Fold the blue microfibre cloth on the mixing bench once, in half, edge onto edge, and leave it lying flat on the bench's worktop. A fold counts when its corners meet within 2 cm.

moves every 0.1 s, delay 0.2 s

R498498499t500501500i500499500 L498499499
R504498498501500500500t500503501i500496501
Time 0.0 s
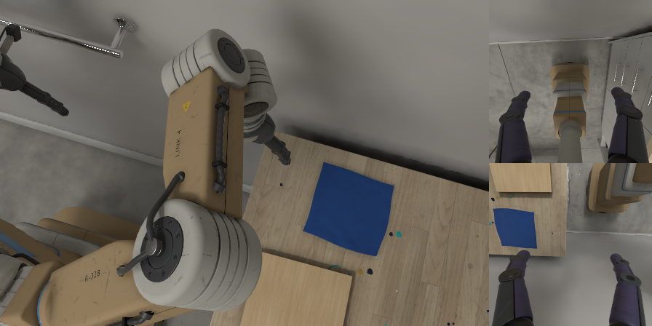C573 R501687312496600500405496531126t500426646i500574647e490604257 L393701338504600503595497470126t500575646i500426647e342625336

R512499496502500499500t500512504i500482505
R519499493504500498500t500504500i500496500
R524498492505500498500t500503498i500498498e503501490
R526499492505501498500t500505498i500497497
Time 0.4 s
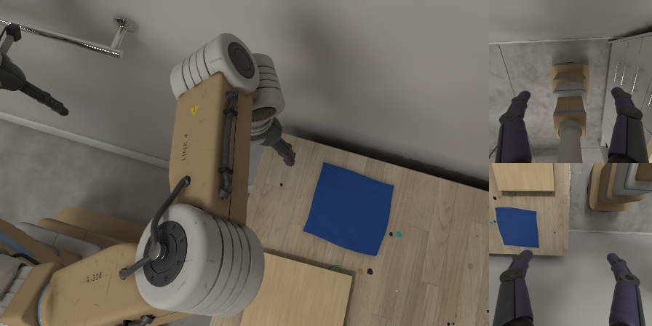C573 R504687312496600502405496531116t500432648i500565649e490605256 L393701338504600503595497470126t500575646i500426647e342625336

R528499491505501498500t500502500i500499500
R531500490506500498500t500509502i500486502
R533500489506500497500t500508499i500495499
R535500489506501497500t500509499i500492499
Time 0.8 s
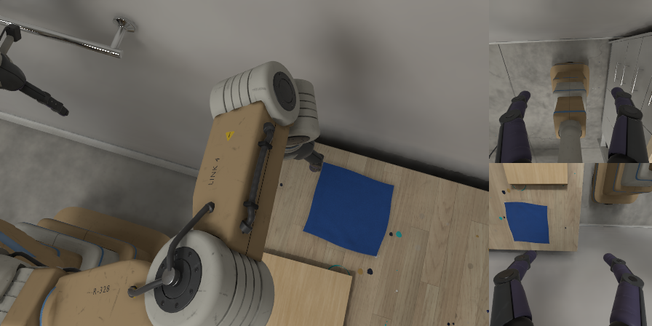C573 R517687309498600510405495531110t500436647i500563648e493606250 L393701338504600503595497470126t500575646i500426647e342625336

R536499489507501497500t500506498i500494498
R536499489507501497500t500506499i500491499
R537499489507500496500t500506500i500495500
R537500489507500496500t500507500i500495500
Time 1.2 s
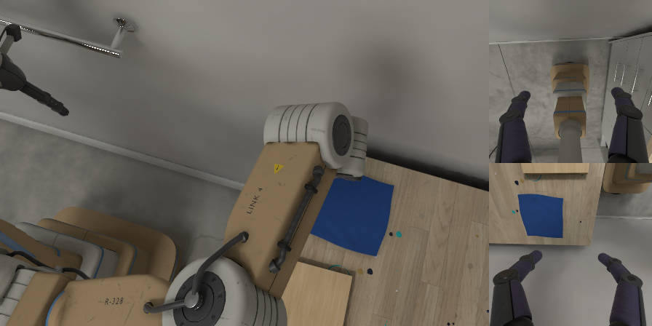C573 R534687305501598520405495531088t500447646i500552647e496611244 L393701338504600503595497470126t500575646i500426647e342625336

R536499489507501497500t500507500i500494500
R535499489507501497500t500507500i500488500
R534499489506501497500t500507500i500489500
R532499489506501497500t500507500i500489500
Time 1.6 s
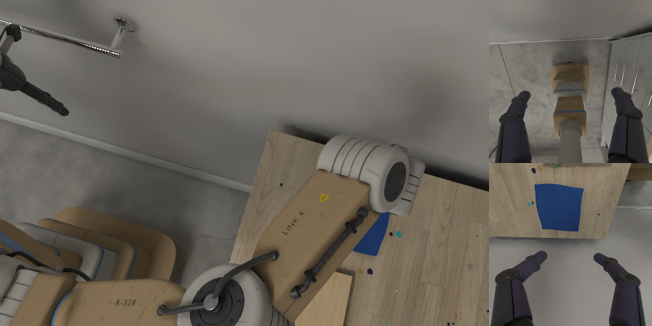C573 R551687301505595530405495531073t500455646i500544647e499615242 L393701338504600503595497470126t500575646i500426647e342625336

R532500490506501497500t500511500i500494500
R529500492506500497500t500511500i500495500
R527500492506500497500t500511500i500494500
R523499492505501498500t500503499i500494499
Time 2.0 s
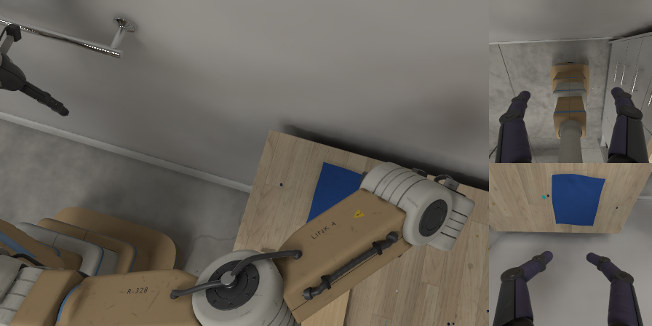C573 R566688298508592538405495531051t500466646i500533647e501620246 L393701338504600503595497470126t500575646i500426647e342625336

R520499493504501498500t500508498i500484496
R512498495t500504500i500495500
R503498497t500503501i500497501
Rt500500501i500500501
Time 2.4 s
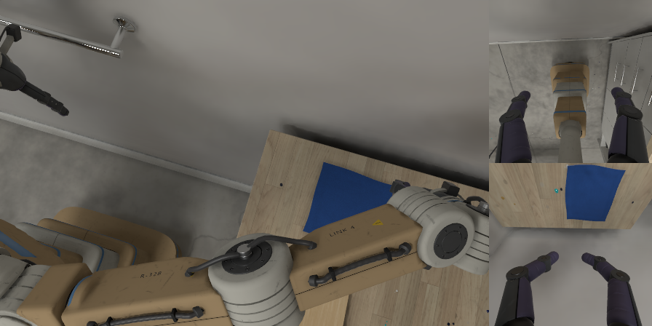C573 R577688295510589544405495531031t500475645i500522645e504628251 L393701338504600503595497470126t500575646i500426647e342625337

Rt500509497i500485495
Rt500501500i500499500
R497499499501500500500t500506498i500492498
Rt500496502i500507503
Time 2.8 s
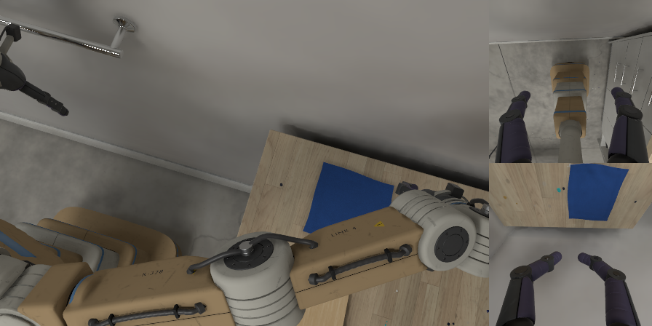C573 R578688295510589544405495531019t500481644i500516644e504629252 L393701338504600503595497470126t500575646i500426647e342625337

R496501498e500503498 L498502499e503504498
R495506498e500506496 L498507499e503509498
R496512498e500513498 L498513498e503514498
R497517499e500518499 L498518499e503518498
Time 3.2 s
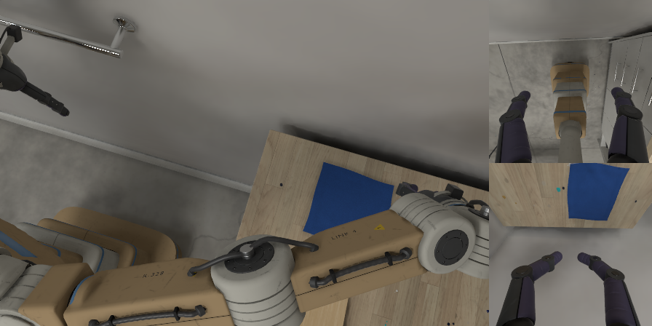C573 R577689295510589545405495531025t500478646i500520646e504629251 L393702338504600503595497470126t500575646i500426647e342625337

R497521499e501521498 L498522499e503521499
R496523499e501522499 L498523499e503523500
R497520499e501521500 L498520499e503521499
R497517499e500520500 L498518499e503519499
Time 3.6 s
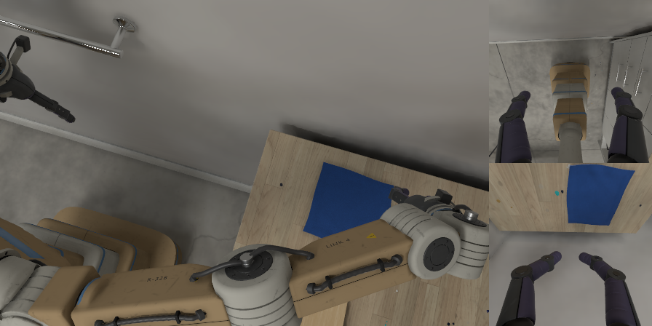C573 R577698295510589545405495531027t500478646i500521647e504635249 L393711338504600503595497470126t500575646i500426647e342633337

R496516498e500521501 L498517499e503520498
R496518499e501523502 L498519499e503522499
R497519499e501523502 L498520499e503521499
R497519499e501522502 L498520499e503521499
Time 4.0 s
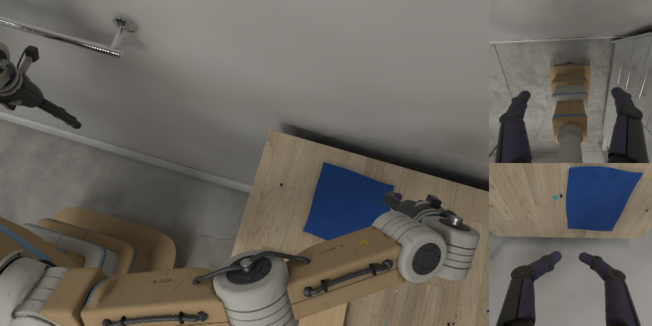C573 R577706295510589545405495531027t500478646i500521647e504643248 L393720338504600503595497470126t500575646i500426647e342641337

R497518498e501521502 L499519499e503520499
R497514499e501519502 L499516499e503518499
R497514499e500519502 L498515499e503517499
R497516499e501520502 L498517499e502518499
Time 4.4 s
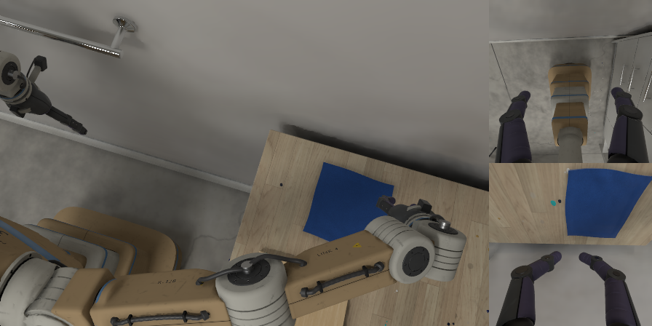C573 R577716295510589545405495531027t500478646i500521647e504652248 L393729338504600503595497470126t500575646i500426647e342650338

R497517499e501520502 L498517499e503519499
R497515499e500519502 L498515499e503518499
R497517499e501521502 L498518498e503520500
R497515498e501520502 L498516498e503518499
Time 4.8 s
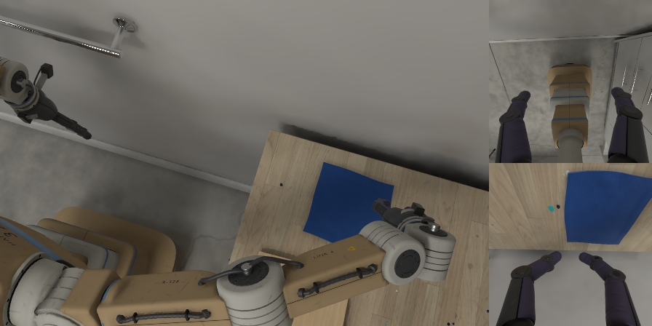C573 R577723295510589545405495531027t500478646i500521647e504659248 L393736338504600503595497470126t500575646i500426647e342658338

R497517498e501521502 L498518499e503519499
R497517499e501521502 L499518499e503520500
R497517499e501520502 L499517499e503520500
R497514499e500518502 L498514499e502517499
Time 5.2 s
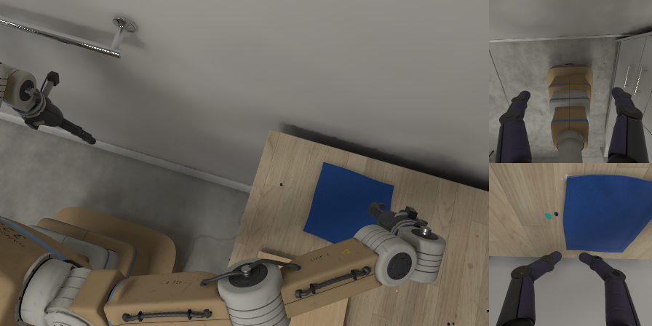C573 R577731295510589545405495531027t500478646i500521647e504667248 L393745338504600503595497470126t500575646i500426647e342666339

R497509499e500518503 L498511499e502515498
R497504499 L498506499
hold
hold
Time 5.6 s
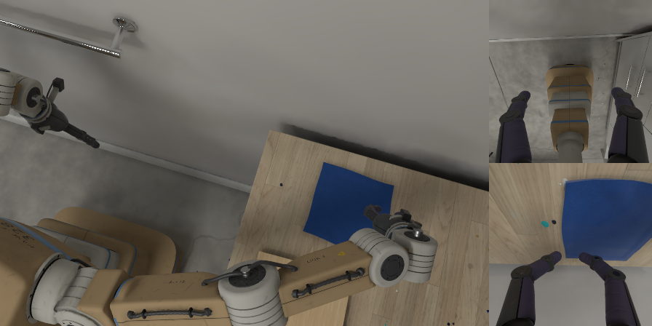C573 R577738295510589545405495531027t500478646i500521647e504674247 L393751338504600503595497470126t500575646i500426647e342674339

hold
hold
hold
R497499499t500498500i500502500
R496501498
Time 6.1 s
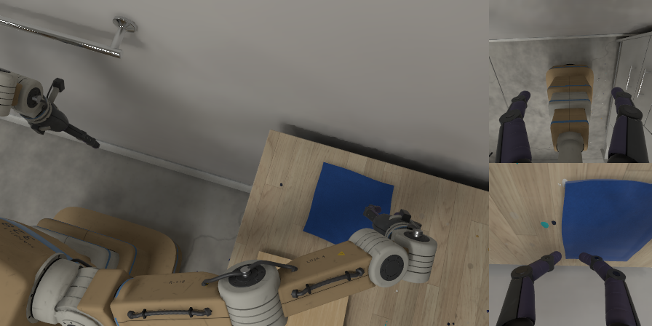C573 R577738295510589545405495531027t500478646i500521647e504674248 L393751338504600503595497470126t500575646i500426647e342674339

R495503498t500499500
R495504498
R496504499
R496504499
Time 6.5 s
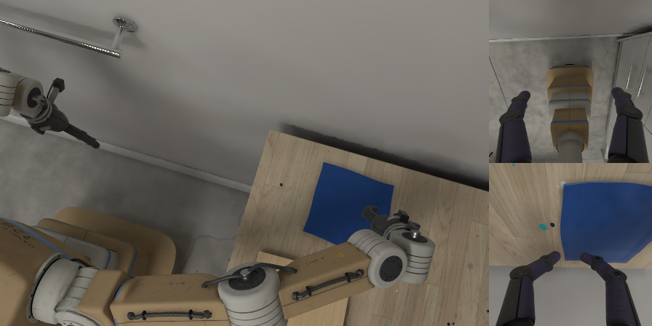C573 R577739295510589545405495531031t500476646i500523647e504674247 L393751338504600503595497470126t500575646i500426647e342674340

R496504498
R496504498
R496504499
R496503499
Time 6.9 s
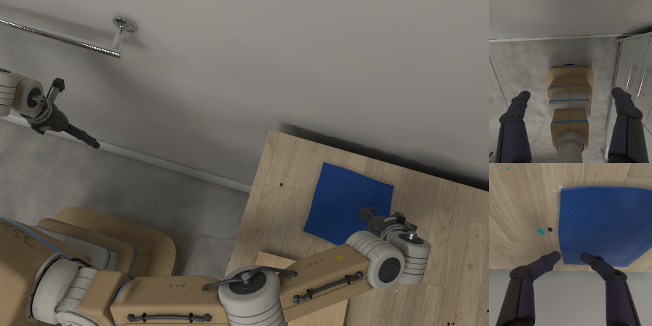C573 R576742294510589545405495531031t500476646i500523647e504674245 L393751338504600503595497470126t500575646i500426647e342674340

R497503499
R497504499
R498504499
R498504498
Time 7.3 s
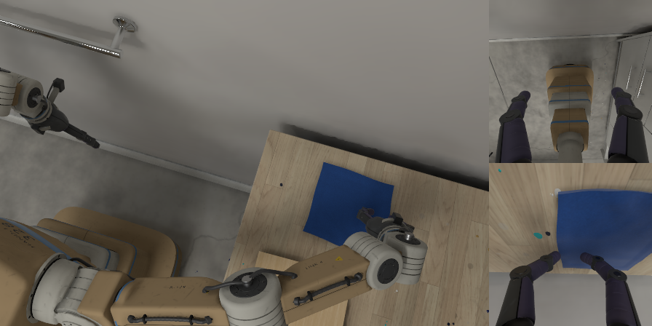C573 R576744294510589545405495531031t500476646i500523647e504675245 L393751338504600503595497470126t500575646i500426647e342674340

R498503498
R497502499
R497501499
R497501499
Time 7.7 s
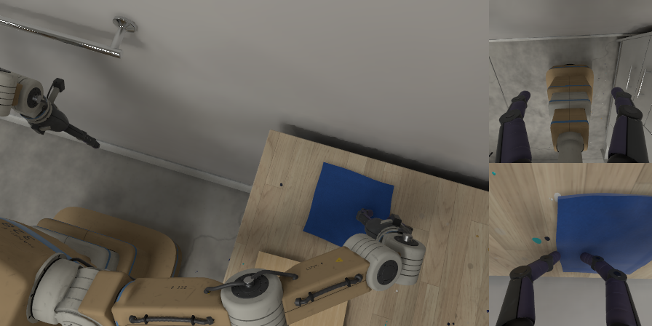C573 R576746294510589545405495531031t500476646i500523647e505676244 L393751338504600503595497470126t500575646i500426647e342674340

R497503499
R498498499
Ri500502501
hold
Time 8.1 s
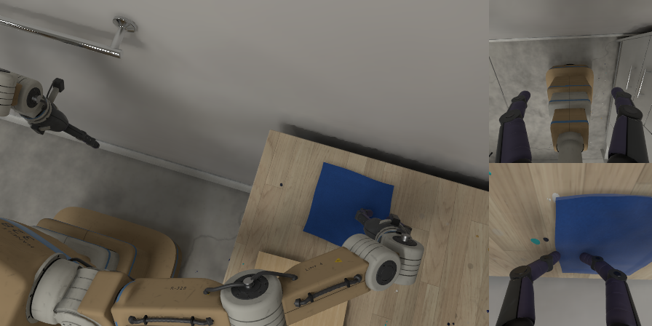C573 R575747294510589545405495531030t500476646i500522646e505677244 L393751338504600503595497470126t500575646i500426647e342674339

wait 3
R497499499
hold
R497500499
R497501499
Ri500502501
Ri500503501
Rt500501499i500500501
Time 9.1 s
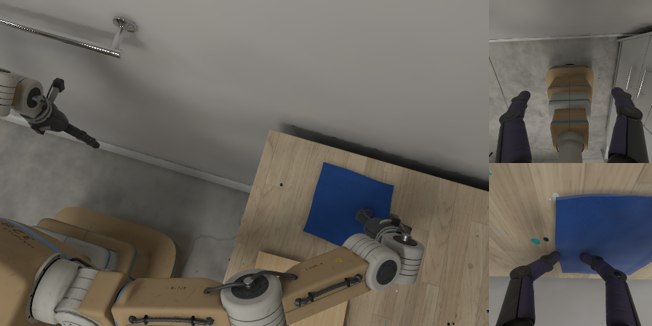C573 R575747294510589545405495531030t500476646i500522646e505676244 L393751338504600503595497470126t500575646i500426647e342674339

R498501499t500505499i500494499
Rt500508498i500489497
hold
Rt500507498i500489497
R498500498t500504499i500495499
Rt500502501i500499501
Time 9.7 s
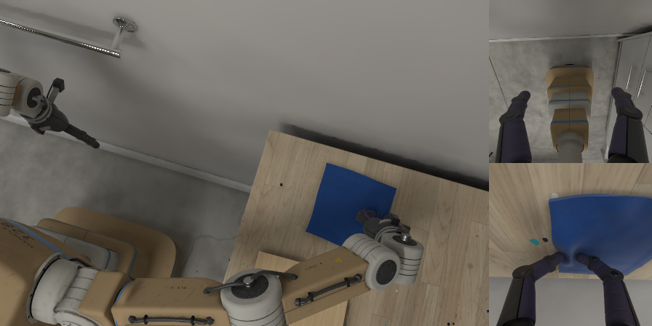C573 R575747295510589545405495531015t500483644i500514644e505677244 L393751338504600503595497470126t500575646i500426647e342674339

R498500499t500499501i500502502
R498501499i500503502
Rt500499501
Rt500498502i500504502
Rt500497502i500505502
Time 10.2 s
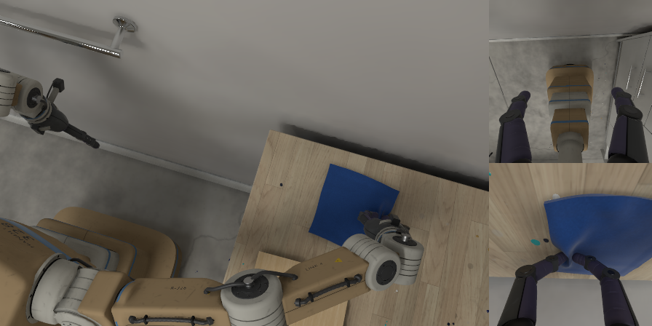C573 R576747294510589545405495531007t500487644i500510644e505677244 L393751338504600503595497470126t500575646i500426647e342674339

hold
Ri500506502
Rt500498501i500503502
Rt500501500i500498500
R497501499t500504499i500493498
Rt500506498i500491497
Rt500508497i500489496
Rt500509497i500487495
Rt500511496i500484493
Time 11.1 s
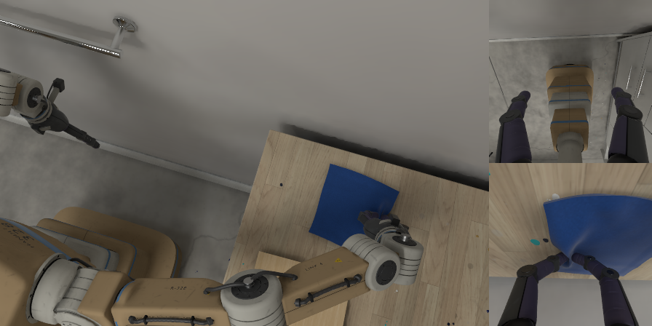C573 R575747294510589545405495531003t500489644i500508644e505677244 L393751338504600503595497470126t500575646i500426647e342674339

Rt500514494i500481490
R498501499t500517492i500477487
Rt500518491i500475486
Rt500518491i500474485
hold
Rt500519490
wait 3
R497497499
R496494499
R494491500499500498500i500473484
R492487501499500495500t500513494i500480490
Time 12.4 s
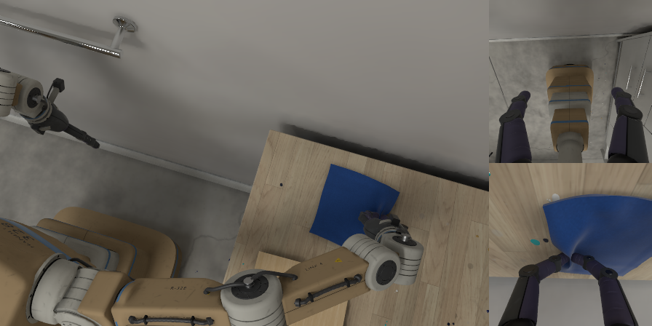C573 R575747294510589545405495531001t500490644i500508644e505677244 L393751338504600503595497470126t500575646i500426647e342674339

R491485501499500494500t500507497i500489495
R491485501498500494500t500506498i500490496
R490485502497500494500
R489486502497500494500t500507497
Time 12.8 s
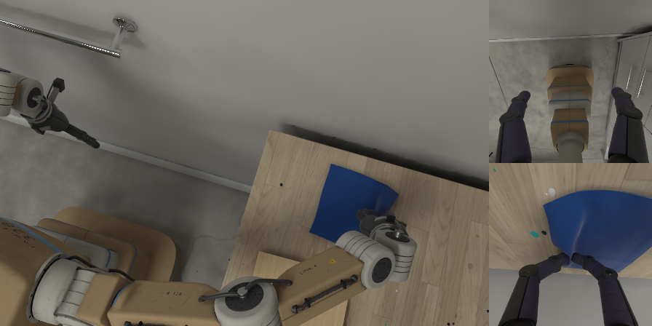C573 R574743295515589544405501531001t500490644i500508644e503671240 L393751338504600503595497470126t500575646i500426647e342674340

R489486503498500493500t500508497i500489496
R488487503497500492500
R487488502497500491500
R486489502497500491500i500489495
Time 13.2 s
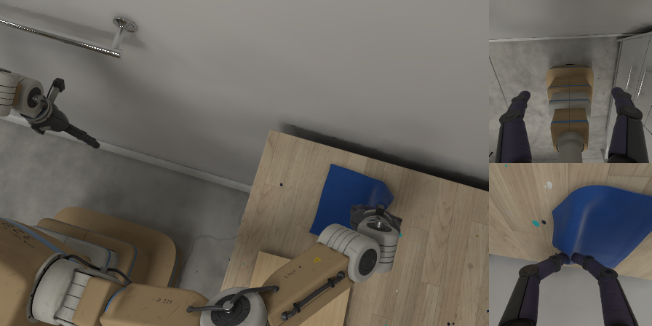C573 R570738296524588540406512531002t500490645i500508644e499664236 L393751338504600503595497470126t500575646i500426647e342674339

R486490502497500491500t500509496i500488495
R486491503497500492500
R487493504498500493500
R488495504498500493500
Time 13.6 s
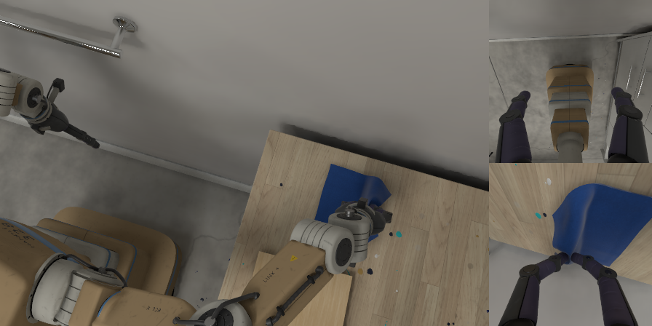C573 R566734297536586536408526531002t500489645i500507645e494658233 L393751338504600503595497470126t500575646i500426647e342674339

R490497503498499494500
R491496501499499496500
R494497500500500498500
hold
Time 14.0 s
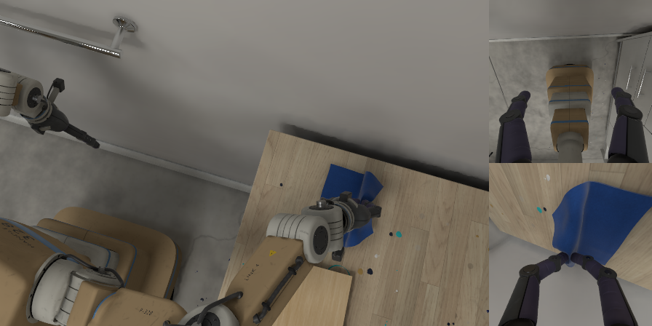C573 R561732299545583534412536529001t500489645i500507645e491655232 L393751338504600503595497470126t500575646i500426647e342674339

hold
hold
hold
hold
